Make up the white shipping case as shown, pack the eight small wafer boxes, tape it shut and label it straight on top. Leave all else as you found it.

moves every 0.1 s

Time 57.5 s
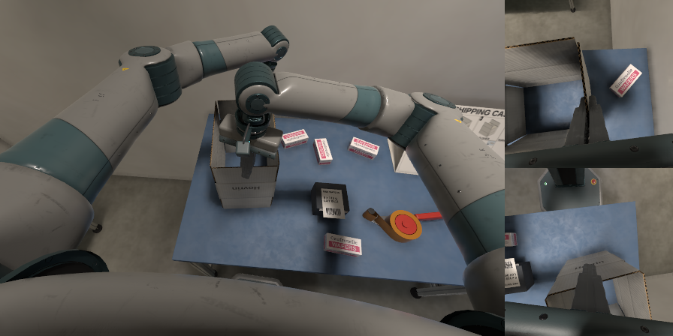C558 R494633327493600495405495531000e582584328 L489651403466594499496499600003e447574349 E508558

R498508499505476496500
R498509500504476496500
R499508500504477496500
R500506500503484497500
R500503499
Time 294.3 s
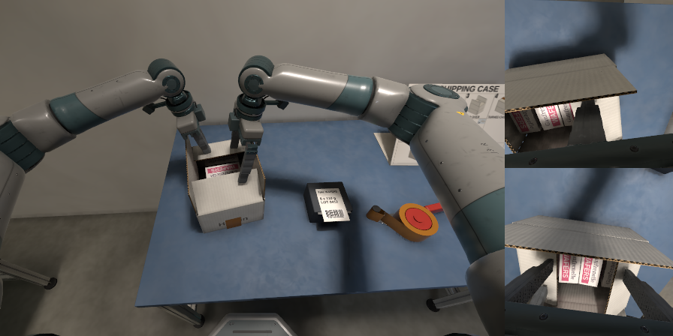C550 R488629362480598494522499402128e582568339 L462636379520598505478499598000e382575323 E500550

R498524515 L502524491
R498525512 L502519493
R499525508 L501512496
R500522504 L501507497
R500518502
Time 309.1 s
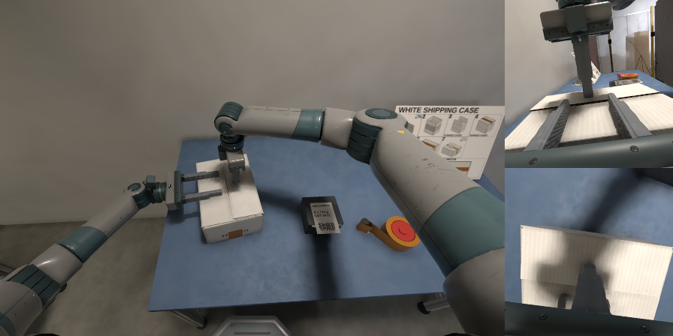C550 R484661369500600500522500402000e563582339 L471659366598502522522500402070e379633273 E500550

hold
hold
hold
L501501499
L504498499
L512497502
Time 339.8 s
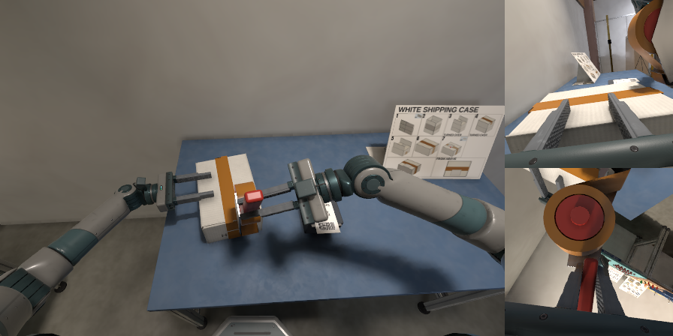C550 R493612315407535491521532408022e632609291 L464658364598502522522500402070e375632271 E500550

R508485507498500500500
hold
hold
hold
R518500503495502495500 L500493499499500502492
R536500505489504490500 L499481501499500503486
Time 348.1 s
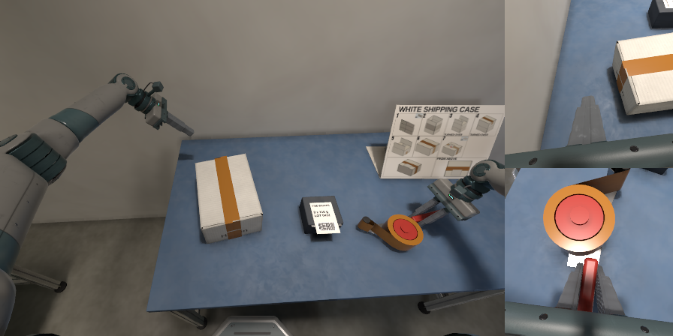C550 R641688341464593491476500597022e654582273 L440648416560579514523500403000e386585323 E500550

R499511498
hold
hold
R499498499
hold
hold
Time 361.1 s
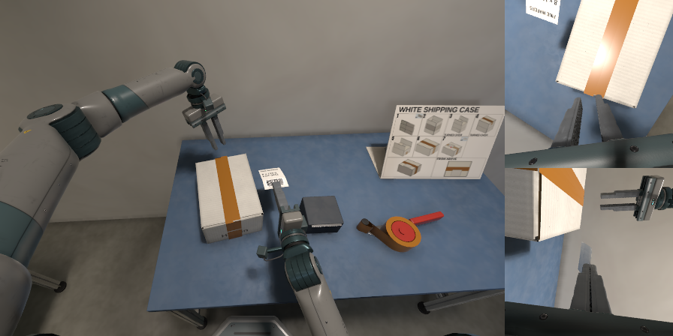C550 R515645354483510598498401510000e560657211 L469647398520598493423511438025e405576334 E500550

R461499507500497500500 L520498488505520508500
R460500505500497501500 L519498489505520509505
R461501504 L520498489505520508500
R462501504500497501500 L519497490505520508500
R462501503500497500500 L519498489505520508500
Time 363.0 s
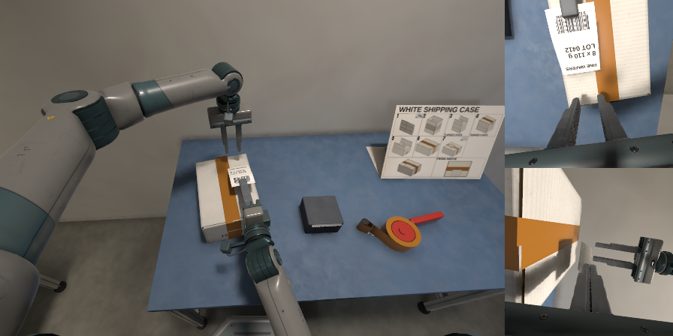C550 R491646358478510597498401510000e541657217 L481646392500600500403500477032e416571339 E500550

hold
hold
R500510498e501500500 L505505488
R499520498e502500499 L509511476
R499524497 L512516466
R500519497 L511516464
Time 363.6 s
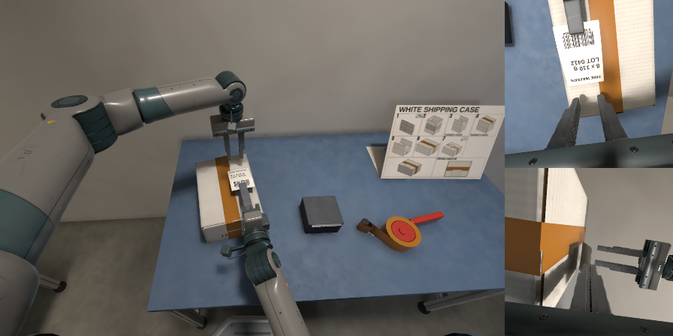C550 R490652357478510597498401510000e542657216 L484650385500600500403500477032e414573338 E500550

R500514496e500499497 L510516467
R500510496 L507516473
R500507497 L505512483
L503506491
hold
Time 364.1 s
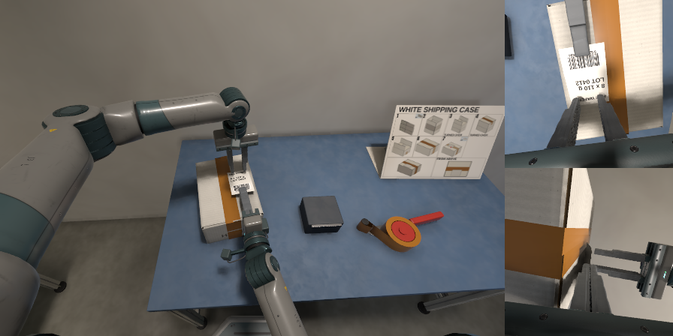C550 R490656357478510597498401510000e541656214 L486655377500600500403500477032e412578336 E500550

hold
hold
L499507500
R501500500 L498513501
L498516501
L500513500
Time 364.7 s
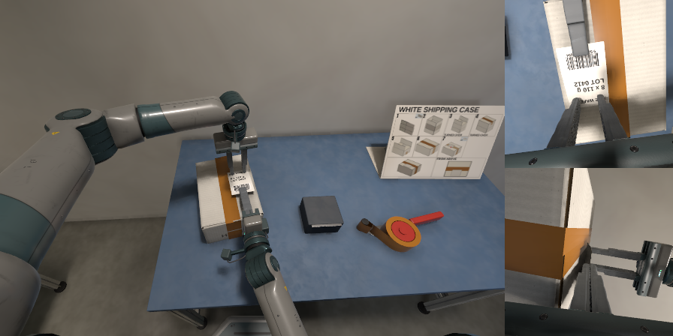C550 R490656357478510597498401510000e541656214 L486659377500600500403500477032e413580336 E500550

R500499500 L500509499
L501507498
hold
L500504499
hold
hold
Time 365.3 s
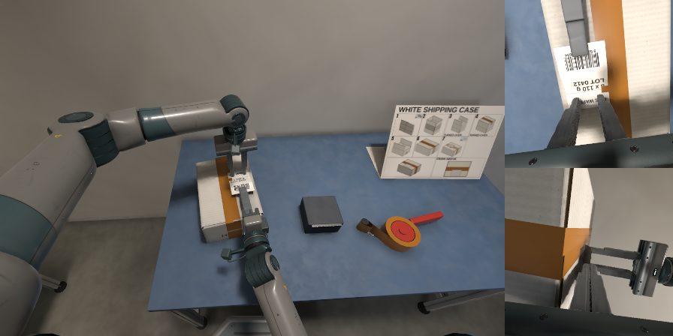C550 R490656357478510597498401510000e541656215 L486661378500600500403500478032e413581336 E500550

R500497499500500500514
R500495497500500500511
R502494491
R504495484e507499487
R508496472e512497476
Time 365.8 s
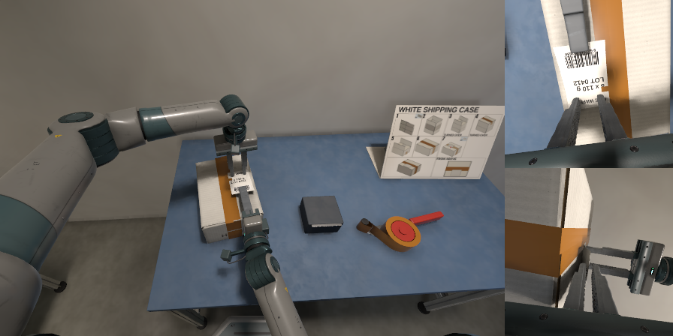C550 R491655355478511597497401510011e542656213 L486661378500600500403500478032e413581336 E500550

R512495463500500500507e518494468
R524490458
R537486459500500500508
R550484466e553493471
R559485475501500500510
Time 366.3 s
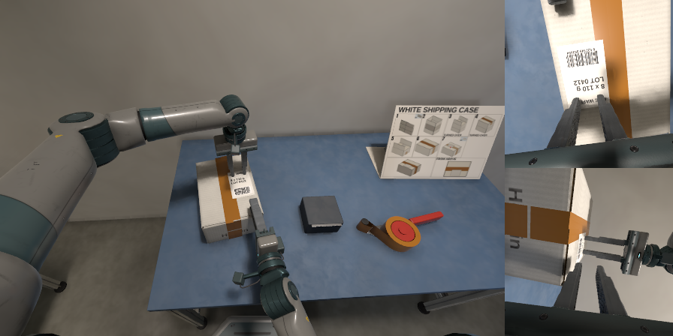C550 R499652341478511597497401511026e555654200 L486661378500600500403500478032e413581336 E500550

R564488486e567494490
R563490494
R545493499
hold
R508498500
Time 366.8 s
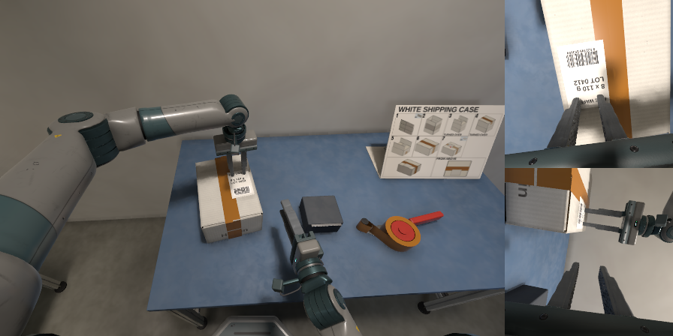C550 R522647337478511597497401510036e577651197 L485661378500600500403500478031e412581336 E500550

hold
hold
hold
L500499497
L501496494
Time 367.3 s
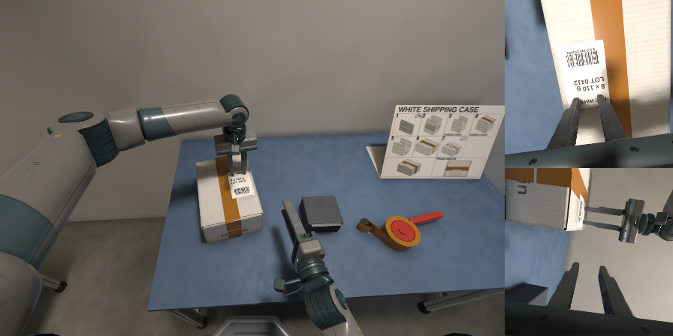C550 R523647337478510597497401510036e577651197 L485661378500600500403500478032e413581336 E500550

L503495487
L504496481
L503501483
L502507490
L500507496
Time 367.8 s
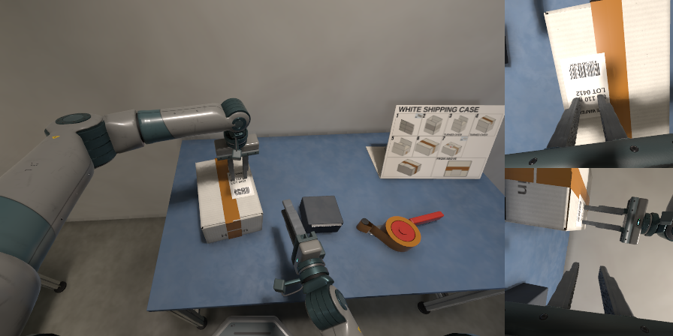C550 R523647336478510597497401510036e577651196 L487661372500600500403500477032e411582335 E500550

Le502499501
hold
hold
hold
hold
L500500497
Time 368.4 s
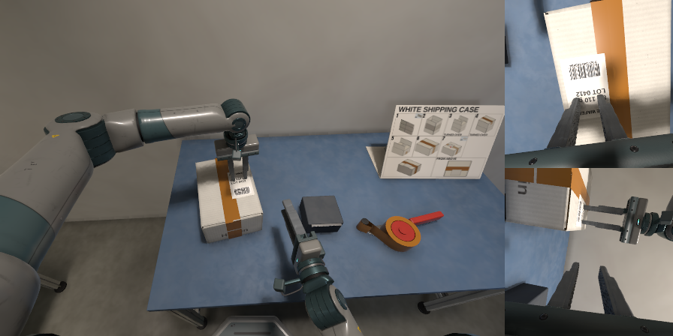C550 R523647337478510597497401510036e577651197 L487661373500600500403500477032e411581336 E500550

L501496495
L503496487
L505496480
L504501482
L502506489
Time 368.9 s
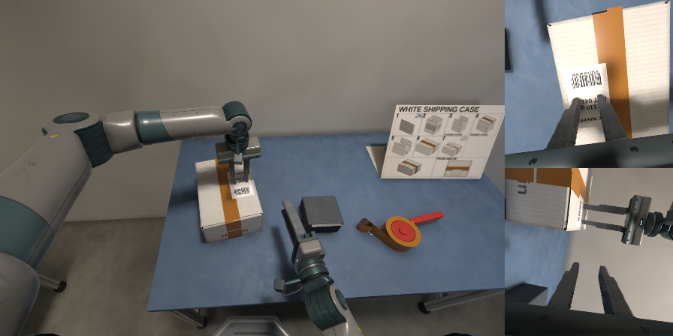C550 R523647336478510597497401510036e577651196 L488660368500600500403500477032e410581335 E500550

L500507496
hold
hold
L500500497
L501496494
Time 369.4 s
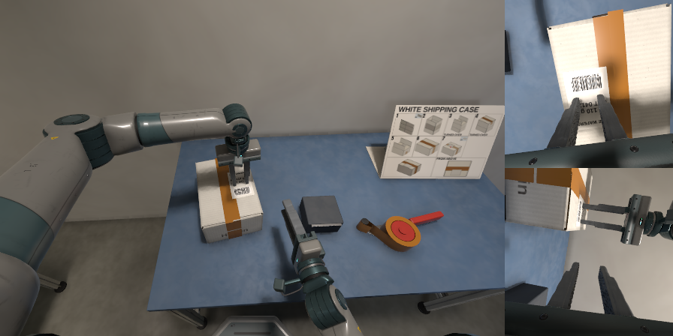C550 R523647337478510597497401510036e577651197 L488661367500600500403500477032e410582335 E500550

L503495487
L505496481
L504501483
L502506489
L501507496
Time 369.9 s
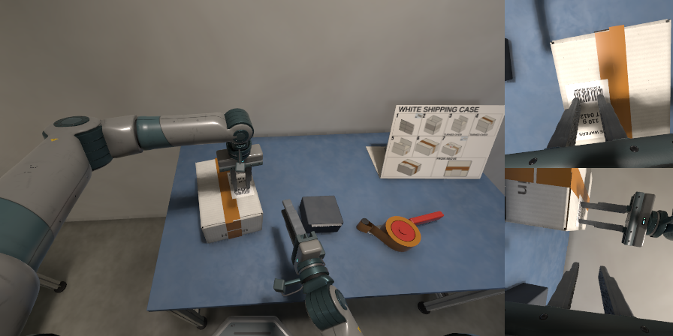C550 R523647336478510597497401510036e577651196 L489661362500600500403500477032e410583335 E500550

hold
hold
L500500497
L501496494
L503495486
L504497480
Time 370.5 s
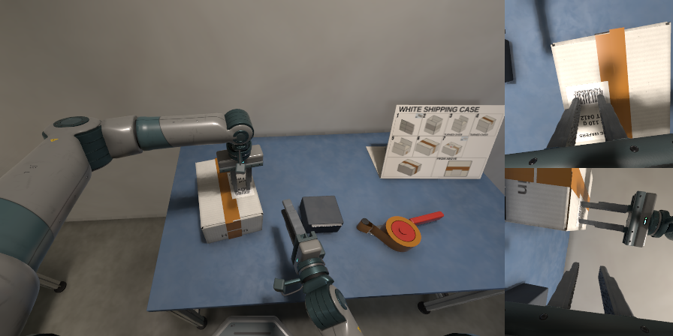C550 R523647336478510597497401510036e577651196 L490661361500600500403500477032e409583334 E500550

L503502482
L501507489e501503499
L500507496
L500505498
hold
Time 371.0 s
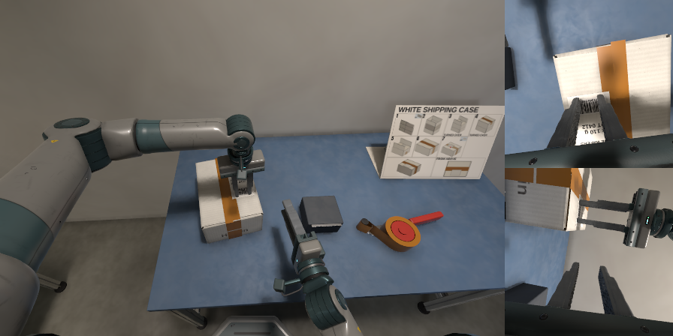C550 R523648337478510597497401510036e577651197 L491661356500600500403500477032e409584335 E500550

hold
hold
L499491498500500500508
L497476499500500500538
L492458502500500500500
L483445506500500500531
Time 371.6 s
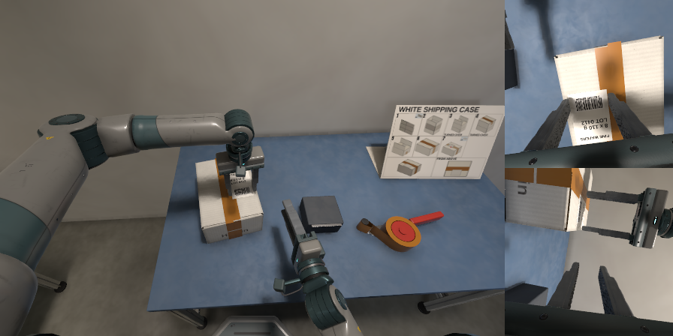C550 R523648336478510597497401510036e577651196 L490655356500600500403500477070e408580334 E500550

L473442507
L468446507e472465497
L474463504
hold
hold
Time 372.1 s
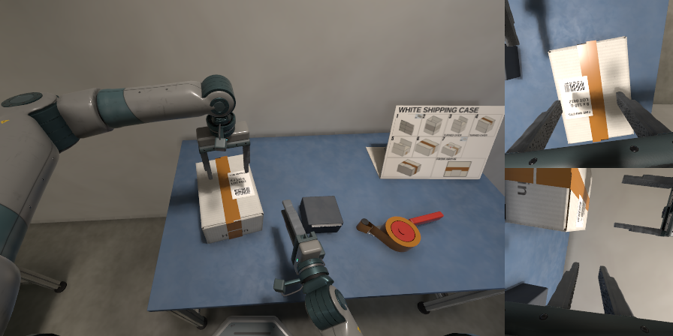C550 R523648336478510597497401510036e577651196 L480637359501600500403501477100e399569334 E500550

L499498500
hold
R500499499
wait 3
L500499499
hold
hold
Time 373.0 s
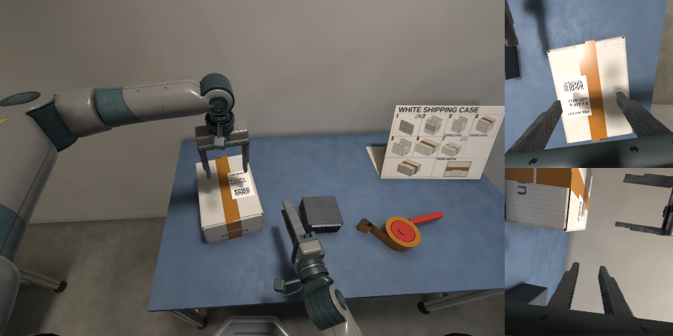C550 R523648336478510597497401510036e577651196 L479637359500600500403500477100e398569334 E500550

R515498497500500500519 L479496495500500500506
R530497495500500500537 L459492491500500500511
R541496493e541488494 L442488488
R543495491500500500518 L437487486500500500506
R544495492 L436487485
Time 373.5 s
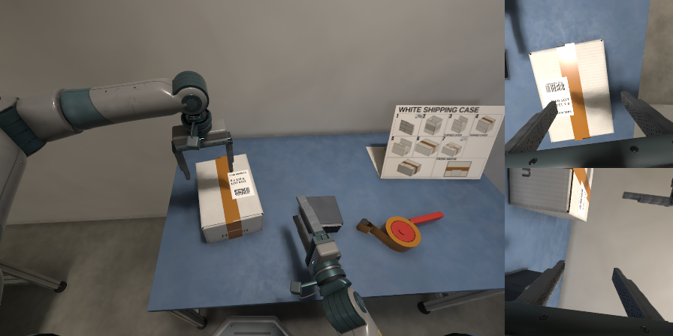C550 R534647335478511597497401510092e588647194 L464634356501600500403501477117e384567327 E500550

R544495492500500500518 L435488485500500501506
R545495492 L435488486e448488461
R546495492500501500518 L434488486499500501505
R545495492 L434488485
R542495493 L438488485
